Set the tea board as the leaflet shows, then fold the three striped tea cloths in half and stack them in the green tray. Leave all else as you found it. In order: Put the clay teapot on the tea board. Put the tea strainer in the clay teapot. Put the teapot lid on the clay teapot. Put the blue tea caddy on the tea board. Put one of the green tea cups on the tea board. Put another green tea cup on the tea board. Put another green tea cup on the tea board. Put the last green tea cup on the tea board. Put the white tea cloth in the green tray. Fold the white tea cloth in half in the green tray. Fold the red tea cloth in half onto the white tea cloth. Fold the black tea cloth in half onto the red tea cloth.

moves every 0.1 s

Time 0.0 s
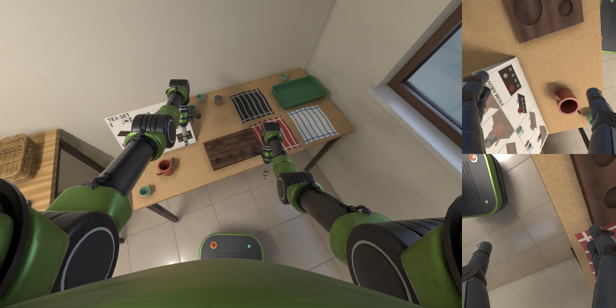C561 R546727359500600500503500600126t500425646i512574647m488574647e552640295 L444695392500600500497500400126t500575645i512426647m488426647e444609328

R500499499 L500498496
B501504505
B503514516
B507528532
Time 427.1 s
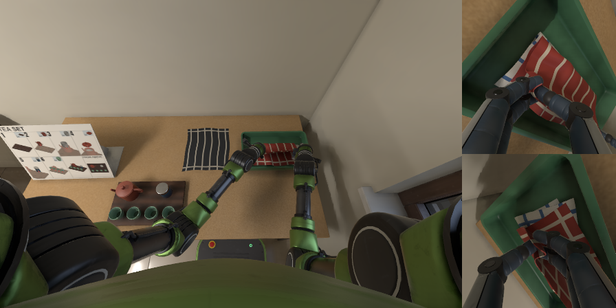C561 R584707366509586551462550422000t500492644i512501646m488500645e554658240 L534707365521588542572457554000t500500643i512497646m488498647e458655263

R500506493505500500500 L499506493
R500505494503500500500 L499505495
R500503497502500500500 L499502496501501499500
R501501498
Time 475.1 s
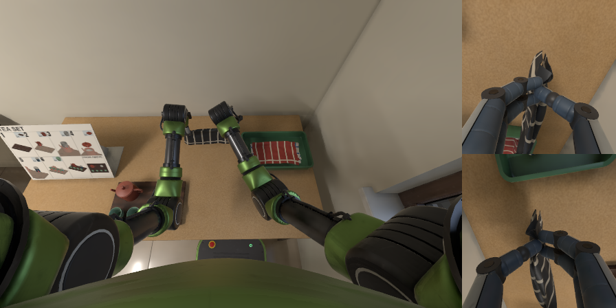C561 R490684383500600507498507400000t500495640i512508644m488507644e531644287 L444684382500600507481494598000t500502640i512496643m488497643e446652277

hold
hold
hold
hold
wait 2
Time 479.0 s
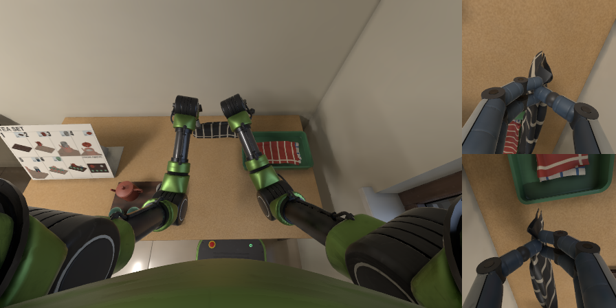C561 R504675387502599511495511401000t500495640i512508644m488507644e536645287 L459675386500599511485489598000t500501640i512497643m488498643e450651281

R536496506503504499500 L536496507503502499500
R536498506503503499500 L536497507503502499500i500515492m500515492
R536498506503503499500 L536498507502502499500
R536498507503503499500 L536499506502502500500t500507507i500498504m500498504
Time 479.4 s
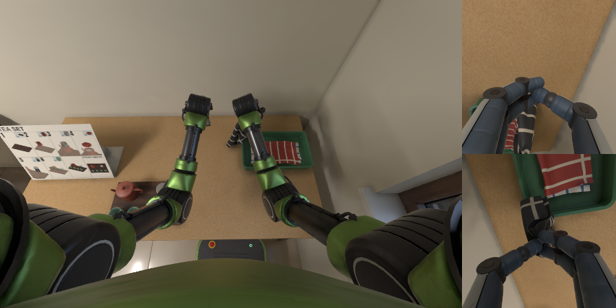C561 R515674389503599515492515401000t500495640i512508644m488507644e540647286 L470674389501599514487486598000t500499639i512498643m488499643e453649283

R536498506502504499500 L536498506503503500500
R536499506502504499500 L536498507t500505505m500498502
R535499506503503499500 L536498507503502499500t500496498i500507497m500507497
R535499506503503499500 L536499507503502499500t500492496i500509495m500509495
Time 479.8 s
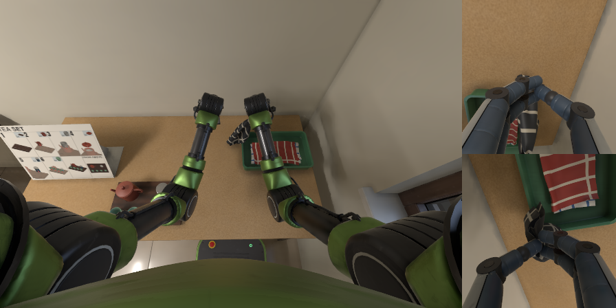C561 R527673392505598517488517402000t500495640i512508644m488507644e544648285 L482673391501599517490484598000t500502643i512496647m488497647e458648286

R535498506503503499500 L535498506503502499500t500485491i500515492m500515492
R536498507503504499500 L536498506503502500500t500481488i500518490m500518490
R535497507503503499500 L535498506502502500500i500518490m500518490
R536498507503503499500 L536498507502503500500t500484490m500516491
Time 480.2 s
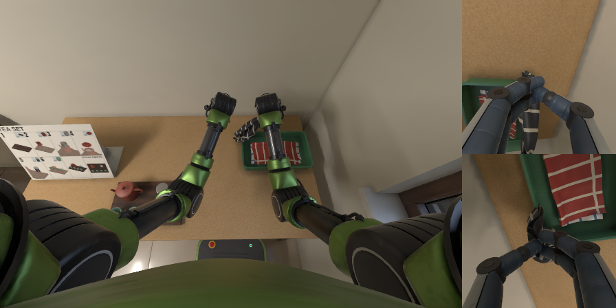C561 R538673394506598520485520403000t500495640i512508644m488507644e547648285 L493673394502598520492481598000t500499642i512499645m488499645e462646288

R535498506503503499500 L535499507502503499500t500485491i500515492
R535499507503503499500 L535499508503502499500
R535500507503504499500 L535499508503502499500m500515492
R535500509503504499500 L535500509503502500500
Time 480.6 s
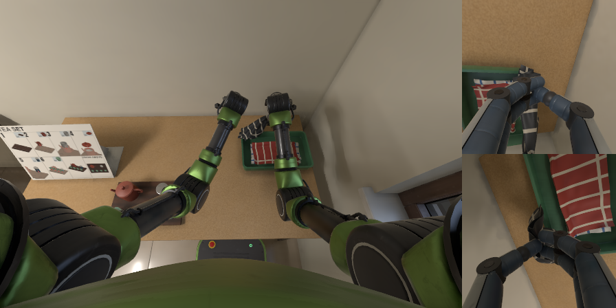C561 R550673397508597522482524405000t500495640i512508644m488507644e550648285 L504673397503598522494478597000t500499642i512499645m488499645e467643291

R534500510503503499500 L534500510503502500500
R534501511503503499500 L533501511503502500500
R533502511503503499500 L533502511503502499500
R533501511503503499500 L533502511503502499500
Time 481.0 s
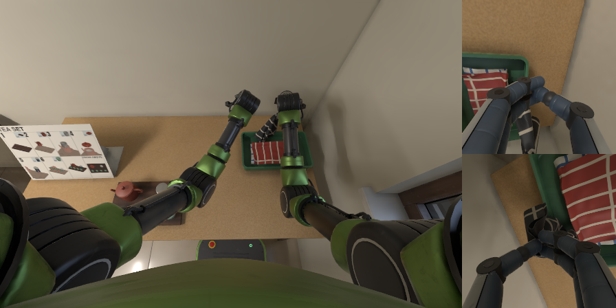C561 R561674401510596525478527406000t500495640i512508644m488507644e554648287 L515674401503597525497476597000t500499642i512499645m488499645e472639295

R533501511503503499500 L534502511503502499500
R533501511504503498500 L533501512504502500500
R533502511504503498500 L533501512
R532503511504503499500 L532503511503502500500
